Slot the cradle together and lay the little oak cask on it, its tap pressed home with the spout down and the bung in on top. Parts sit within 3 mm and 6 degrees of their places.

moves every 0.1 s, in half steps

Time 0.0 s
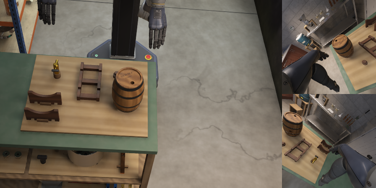C554 R431800569500600500502500400096t515488623i521606624m504606625r487607622l472604602e406814627 L539817558500600500498500600096t515512623i521394624m504394625r487393622l472396602e539833618

R503498504 L502498502
B504500500
R502498502 B514500500
L502502500 B526500500
B536500500
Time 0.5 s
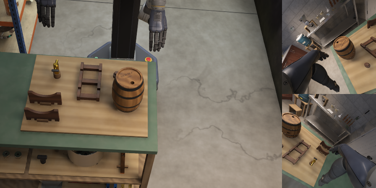C554 R432800562500600500502500400096t515488623i521606624m504606625r487607622l472604602e406814621 L539816551500600500498500600096t515512623i521394624m504394625r487393622l472396602e540833612

B543500500
B544500500
B540500500
B532500499
B521500499
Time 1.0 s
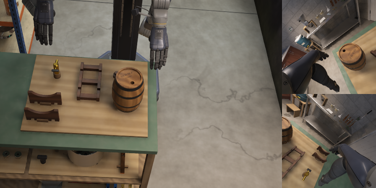C554 R432801539500600501502501400096t515488623i521606624m504606625r487607622l472604602e407814599 L540817528500600500498500600096t515512623i521394624m504394625r487393622l472396602e540833590

B509500500
hold
hold
hold
hold
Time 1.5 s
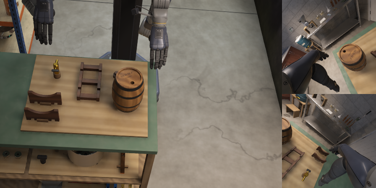C554 R432800539500600500502500400096t515488623i521606624m504606625r487607622l472604602e407814597 L540816529500600500498500600096t515512623i521394624m504394625r487393622l472396602e540833588

hold
hold
hold
hold
hold
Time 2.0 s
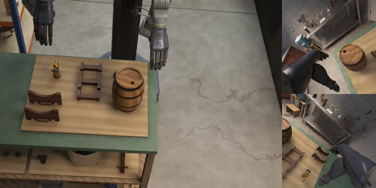C554 R432800539500600501502501400096t515488623i521606624m504606625r487607622l472604602e407814597 L540817528500600500498500600096t515512623i521394624m504394625r487393622l472396602e540833588

L502500502
hold
hold
hold
R501508496t500507501i500493501m500492500r500493500l500495503
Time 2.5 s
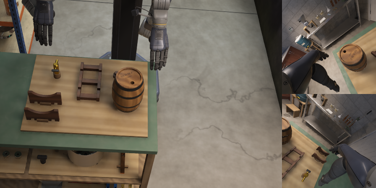C554 R432801538500600500502500400096t515488623i521605624m504606625r487606622l472604602e407814597 L540817528500600500498500600096t515512623i521394624m504394625r487393622l472396602e540833588

R499518488t500512501i500488501m500488500r500488500l500491505e494506511
R497530478t500512501i500487501m500488500r500488500l500491504e490506519
R494538471t500512500i500489500m500488500r500488500l501490504e486506523
R492548461500502500500t500512500i500489500m500488500r500488500l501492503e490510520
R488554453t500513500i500489500m500488500r500488500l500487502e501518512
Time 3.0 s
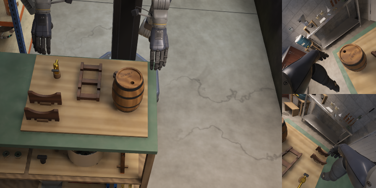C554 R430812530500600501502501400063t515508624i521585626m504586625r488586622l473590609e404816602 L540817528500600500498500600096t515512623i521394624m504394625r487393622l472396602e540833588

R490558451498502500500t500513500i500489500m500488500r500488500l500486501
R492560451t500502500i500499500m500499500r500494500l500494500
R492560453t501511499i500495499m500497499r500495500l500497499
R492558453498502500500t500502500i500495500m500495500r500496500l500498500
R491562457t500503500i500495500m500495500r500497500
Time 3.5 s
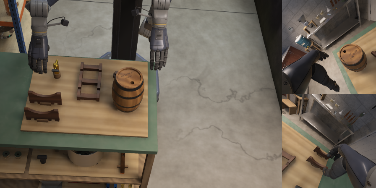C554 R427829515501600501500501400042t515519624i521576625m504577625r488576622l472578609e408823601 L540817528500600500498500600096t515512623i521394624m504394625r487393622l472396602e540833588

R492564461i500500501m500499500l500499500
R493568465t500511498i500495499m500499499
R494568471t499500500i500499500m500499500
R496564480498502502500t500499500
R498560492
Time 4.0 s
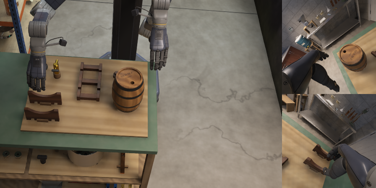C554 R424848507500600501500501400039t515521624i521574626m504575625r488575622l472577609e413831602 L540817528500600500498500600096t515512623i521394624m504394625r487393622l472396602e540833588

R500550500
R501540504
R503528504
R502518502
R502510502500500500500
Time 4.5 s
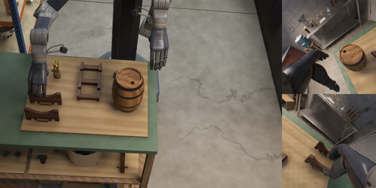C554 R424857507500600500499500400039t515520624i521574626m504575625r488575622l472577609e416836604 L540817528500600500498500600096t515512623i521394624m504394625r487393622l472396602e540833588

hold
hold
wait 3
R503494504
hold
hold
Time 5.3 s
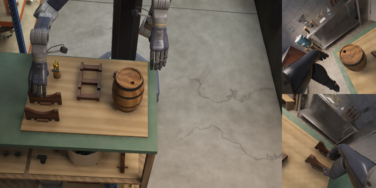C554 R425857507500600500499500400039t515520624i521574626m504575625r488575622l472577609e416836605 L540817528500600500498500600096t515512623i521394624m504394625r487393622l472396602e540833588

hold
R502502502
R502508502
R502516502
R501522504
R501530504
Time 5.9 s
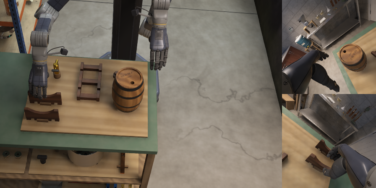C554 R425860507500600500500500400039t515520624i521574626m504575625r488575622l472577609e417838605 L540817528500600500498500600096t515512623i521394624m504394625r487393622l472396602e540833588

R501534504
R501532504
R503526504
R503520504
R503518504
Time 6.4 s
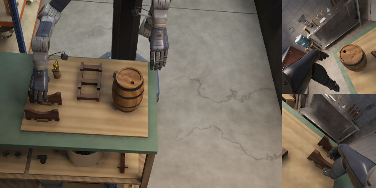C554 R425869508500600500499500400039t515520624i521574626m504575625r488575622l472577609e419841608 L540817528500600500498500600096t515512623i521394624m504394625r487393622l472396602e540833588

R502512502
R502508502
hold
hold
hold
Rt500504500i500494500m500495500r500495500l500495500
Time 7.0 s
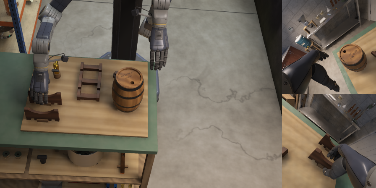C554 R425871508500600500499500400039t515520624i521574626m504575625r488575622l472577609e420842608 L540817528500600500498500600096t515512623i521394624m504394625r487393622l472396602e540833588

hold
Ri500494500m500495500r500495500l500495500
Rt500503500i500494500m500495500r500495500l500495500
Rt500503500i500494500m500495500r500495500l500495500
Rt500503500i500494500m500495500r500495500l500495500
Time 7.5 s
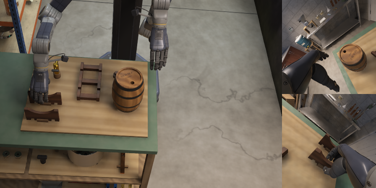C554 R425871508500600500499500400026t515525624i521565626m504567625r488567622l472569609e420842608 L540817528500600500498500600096t515512623i521394624m504394625r487393622l472396602e540833588

Rt500504500i500494500m500495500r500495500l500495500
Rt500504500i500494500m500495500r500495500l500495500
Rt500504500i500494499m500495500r500495500l500495500
Rt500504500i500493499m500495500r500495500l500495500
Rt500504500i500494500m500495500r500494500l500495500
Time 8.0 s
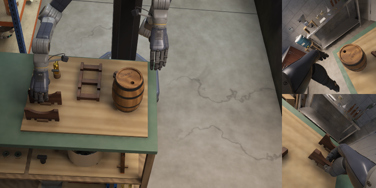C554 R425871508500600500499500400012t515530624i521556625m504559625r488560622l472561609e420842608 L540817528500600500498500600096t515512623i521394624m504394625r487393622l472396602e540833588

Rt500504500i500500501m500495500r500494500l500495500
Rt500499500i500501499m500495500r500494500l501495500
Rm500495500r500495500l501495500
Rt500508498i500493498m500499499r500498499l500494500
Rt501521494i499488497m500498498r500497499l500495500
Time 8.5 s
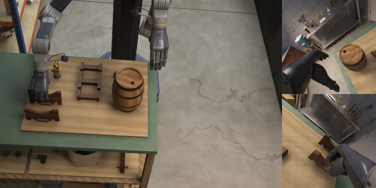C554 R425871507500600500500500400010t515529625i521555625m504554626r487553622l472553609e420842608 L540817528500600500498500600096t515512623i521394624m504394625r487393622l472396602e540833588

Rt503531488i498483494m500495496r501496498
Rt503532487i498483493m500493496l501498499
Ri499482492r501495498l501497499
Ri502481492
Rl501498499
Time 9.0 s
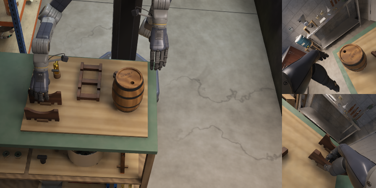C554 R425871508500600500500500400006t516532625i525553626m503553624r488553622l472551609e419842608 L540817528500600500498500600096t515512623i521394624m504394625r487393622l472396602e540833588

Ri494483492m501495498l501498499
hold
R502496502
R503490504
R503482504i490482491
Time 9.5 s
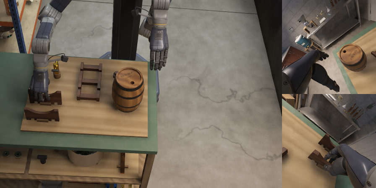C554 R424871508500600501499501400006t516531625i529552626m504553624r488552622l472551609e419842608 L540817528500600500498500600096t515512623i521394624m504394625r487393622l472396602e540833588

R502472502
R502464502t503532487i491480491l501499500e488484490
R502462502e485482489
R507458503e489482488
R513454505
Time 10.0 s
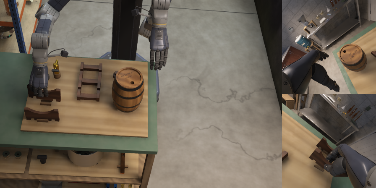C554 R425862508500600500499500400006t515532625i523554627m504553625r488552622l473550609e417839606 L540817528500600500498500600096t515512623i521394624m504394625r487393622l472396602e540833588

R527458511
R542464516
R553474520
R558486523t505531487i496478489
R558492525
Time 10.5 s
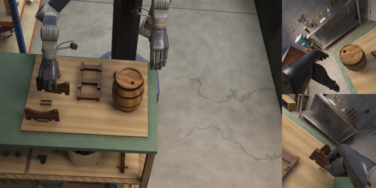C554 R436854512500600500499500400006t515532625i523554627m504553625r488552622l473550609e418839605 L540817528500600500498500600096t515512623i521394624m504394625r487393622l472396602e540833588

R558496523
R558498523e511506496
R560496522e509504494
R560496522502502498500
R559498520
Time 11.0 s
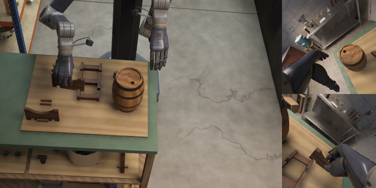C554 R452854517501600501499501400006t516532625i522554626m504553625r488551622l473550609e422841604 L540817528500600500498500600096t515512623i521394624m504394625r487393622l472396602e540833588

R559498520500500500500
R562498522i497477489m500496499l499499500
R557500521
R551502518
R542506514
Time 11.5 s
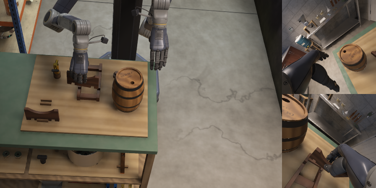C554 R468854522501600500498500400006t516532625i521554626m504553625r488551622l472549609e427844602 L540817528500600500498500600096t515512623i521394624m504394625r487393622l472396602e540833588

R531512512e507504496
R520516510e504504501
R509514506
R505510503
hold
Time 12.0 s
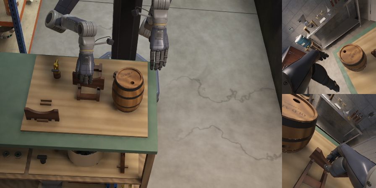C554 R472858524501600501499501400006t516532625i521554626m504553625r488551622l472549609e428845603 L540817528500600500498500600096t515512623i521394624m504394625r487393622l472396602e540833588

hold
hold
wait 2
R501500504500498500500
R501504504500496500500
R501506504500492498500r500498499
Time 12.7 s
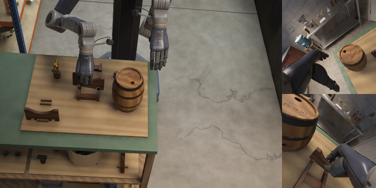C554 R472859524501600501501501400006t516532625i521554626m504553625r488551622l472549609e428846603 L540817528500600500498500600096t515512623i521394624m504394625r487393622l472396602e540833588

R503508505500490498500
R503508505500490498500
R501508506500490498500
R501508506500490498500
R503508504500492500500
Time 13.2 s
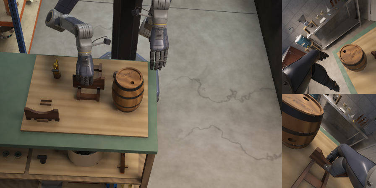C554 R473862525503600501510501401006t516532625i521554626m504553625r487551622l472549609e428848607 L540817528500600500498500600096t515512623i521394624m504394625r487393622l472396602e540833588

R503508504500496500500
R501510504i498476488m501497498
R500510502
R500508502
R500506502
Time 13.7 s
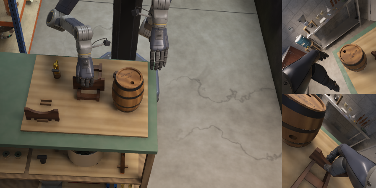C554 R473865525503600501511501401006t516532625i521554626m504553625r487551622l472549609e428849609 L540817528500600500498500600096t515512623i521394624m504394625r487393622l472396602e540833588

R500504502
hold
hold
hold
R502502502
R502504502
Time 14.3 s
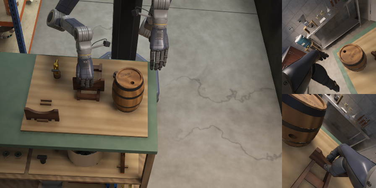C554 R473866525503600501511501401006t516532625i521554626m504553625r487551622l472549609e429850609 L540817528500600500498500600096t515512623i521394624m504394625r487393622l472396602e540833588

R502504502500502500500t504530487i498475487m500498499r500499500
R502504502
R502504502
R502504502
R500504502m500497499r501497499
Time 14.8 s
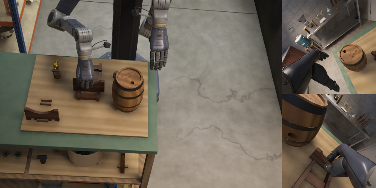C554 R473868525503600501511501401006t515533624i520554626m504554625r487552622l472549609e429850610 L540817528500600500498500600096t515512623i521394624m504394625r487393622l472396602e540833588

R501504504
R501504504
R502504502
R500504502
R500504502
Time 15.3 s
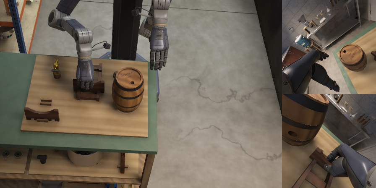C554 R473869525503600501511501401006t515532624i520554626m504553625r488551622l472549609e430851611 L540817528500600500498500600096t515512623i521394624m504394625r487393622l472396602e540833588

R500504502
R500504502
R500504502
R502506502
R502504502
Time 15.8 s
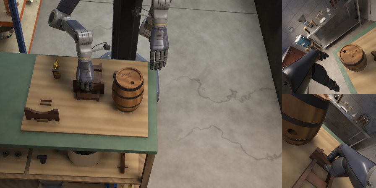C554 R473871525503600501511501401006t515532624i520554626m504553625r488551622l472549609e430852612 L540817528500600500498500600096t515512623i521394624m504394625r487393622l472396602e540833588

R500502502
R500504502
hold
hold
R500498502
Rm500498500r500499499
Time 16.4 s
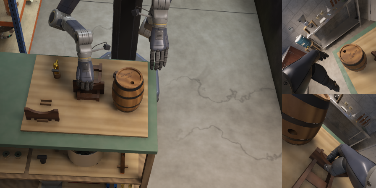C554 R473871525503600501511501401006t515532624i520554626m504553625r488551622l472549609e430852612 L540817528500600500498500600096t515512623i521394624m504394625r487393622l472396602e540833588

hold
hold
hold
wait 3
Rt503522493i499481492m500498499r500499500
Rt501508498i500493498m500499500
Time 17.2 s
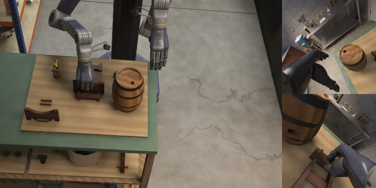C554 R472871525503600501510501401007t516532625i523554626m504554626r487552622l472549609e430852612 L540817528500600500498500600096t515512623i521394624m504394625r487393622l472396602e540833588

Rt500499500i499501500m500501500r500501500l500501500
Rt499498500i497502500m500503500r500502500l499502500
Rt499497499i500505500m500504499r500504500l500503500
Rt499497499i499504499m500505500r500505500l499505500
Rt499491499i499512499m500511499r500516500l500519500
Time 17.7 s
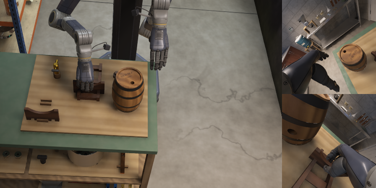C554 R473871525503600501511501401016t515528624i521559626m504559626r487557622l471554609e430852612 L540817528500600500498500600096t515512623i521394624m504394625r487393622l472396602e540833588

Rt500488500i499516499m500516500r500519500l500523500
Rt500492501i500514500m500514500
Ri501508500l501510499
hold
Rt500501500
hold
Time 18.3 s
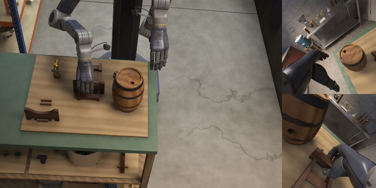C554 R473871525503600501511501401040t515519625i521575626m504574626r487574622l472577609e430852612 L540817528500600500498500600096t515512623i521394624m504394625r487393622l472396602e540833588

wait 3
R502492502
R502482502
R500468502
R500456502
R500442498
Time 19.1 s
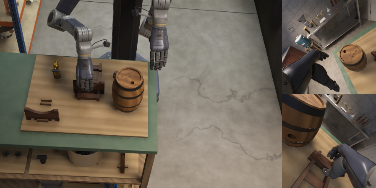C554 R472864525503600501511501401040t515519625i521575626m504574626r487574622l472577609e429849609 L540817528500600500498500600096t515512623i521394624m504394625r487393622l472396602e540833588

R494432493
R480440484
R463456471500500502500
R453474461e479466476
R448486458
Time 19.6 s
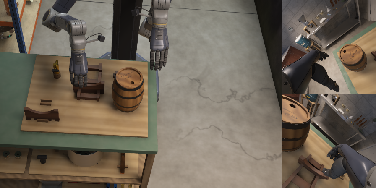C554 R465851518502600501511501401040t515519625i521575626m504574626r487574622l472577609e424841600 L540817528500600500498500600096t515512623i521394624m504394625r487393622l472396602e540833588

R446494456
R445496454
R446496456498500502500
R446498456
R446498456
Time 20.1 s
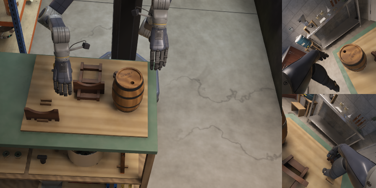C554 R449850505501600501511501401040t515519625i521575626m504574626r487574622l472577609e421835596 L540817528500600500498500600096t515512623i521394624m504394625r487393622l472396602e540833588

R446498456
R446498456498500502500
R448498456e495466477
R448500456e497464476
R446506456e503468475
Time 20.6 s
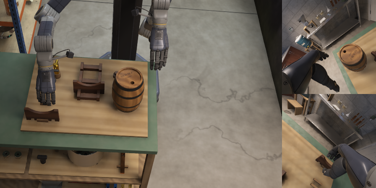C554 R434851492501600501511501401040t515519625i521575626m504574626r487574622l472577609e420826590 L540817528500600500498500600096t515512623i521394624m504394625r487393622l472396602e540833588

R451520461498500502500e507476476
R459534468
R475544481
R492550493
R502550500
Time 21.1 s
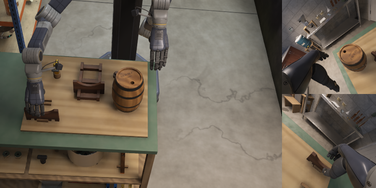C554 R424861484500600501511501401040t515519625i521575626m504574626r487574622l472577609e422824586 L540817528500600500498500600096t515512623i521394624m504394625r487393622l472396602e540833587

R504542501
R503534504
R501530504
R503522504
R503514504
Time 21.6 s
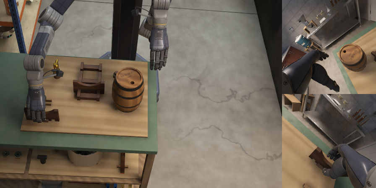C554 R424871484500600501511501401040t515519625i521575626m504574626r487574622l472577609e424828587 L540817528500600500498500600096t515512623i521394624m504394625r487393622l472396602e540833587

hold
hold
hold
Rt500506500i500494500m500494500r500494500l500494500
hold
Rt500506500i500494500m500494500r500494500l500494500
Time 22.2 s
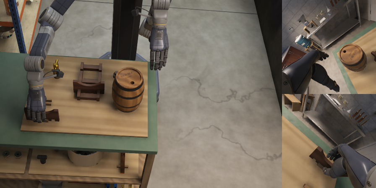C554 R424872484500600501511501401032t515523625i521570626m504570626r487570622l472573609e425828588 L540817528500600500498500600096t515512623i521394624m504394625r487393622l472396602e540833587

Rt500505500i500494500m500494500r500494500l500495500
Rt500505500i500494500m500494500r500494500l500495500
Rt500505500i500494500m500494500r500494500l500495500
Rt500505500i500494500m500494500r500494500l500495500
Rt500505500i500494500m500494500r500494500l500495500
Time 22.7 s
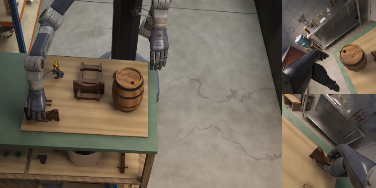C554 R424872485500600501511501401016t516530625i521562626m504561626r487561622l472565609e425828588 L540817528500600500498500600096t515512623i521394624m504394625r487393622l472396602e540833587

Rt499505500i500494500m500494500r500494499l500495500
R502498502t499506500i500494500m500494500r500494499l500495500
Rt500501499i500498499m500494499r500494500l500495500
Rt500504499i500497499m500499499r500494500l500493500
Rt501516495i499492497m500497498l500493500
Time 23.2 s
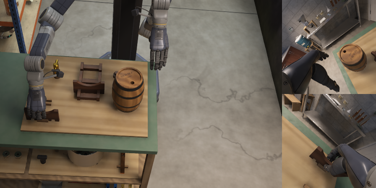C554 R424872484500600501511501401009t515532625i521557626m504555626r487552622l472557609e425828587 L540817528500600500498500600096t515512623i521394624m504394625r487393622l472396602e540833587

Rt502527490i499487495m500496497r501497499
Rt503534485i499484493m501493496r501495498
Rt503532486i499483493
Rm501492497l500499500
hold
Rr501494497
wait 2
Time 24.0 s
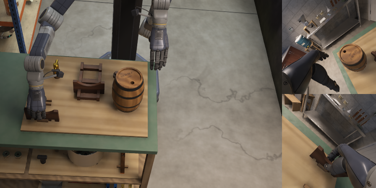C554 R424872484500600501511501401006t516534625i520556626m504554625r487552622l472551609e425828587 L540817528500600500498500600096t515512623i521394624m504394625r487393622l472396602e540833587

R502490502
R503484504
R502474502
R502466502
R501456504
